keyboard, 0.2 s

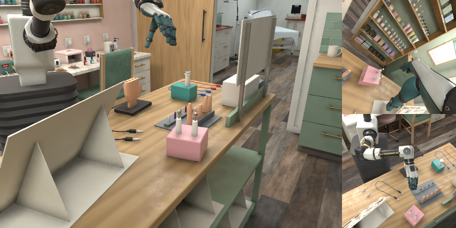R -37 142 991, -4 95 -31, 77 -17 -61, 96, tips 15 -12 123, 21 106 124, 4 106 125, -13 107 122, -28 104 102. Base. Camera 503, 0 38 93, 100 -1 0

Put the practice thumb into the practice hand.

> f17
